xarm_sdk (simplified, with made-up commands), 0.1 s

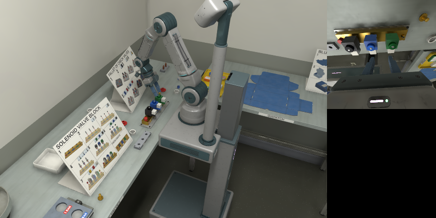R 343 -126 145, -44 -3 -90, 6 -100 0, 40. Base. Camera -323 1230 1148, 33 -73 -60, -90 -43 1
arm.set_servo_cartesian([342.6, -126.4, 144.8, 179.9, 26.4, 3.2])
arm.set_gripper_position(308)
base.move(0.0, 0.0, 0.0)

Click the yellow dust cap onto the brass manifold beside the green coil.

arm.set_servo_cartesian([383.9, -73.5, 171.1, 180.3, 22.1, 5.8])
arm.set_gripper_position(257)
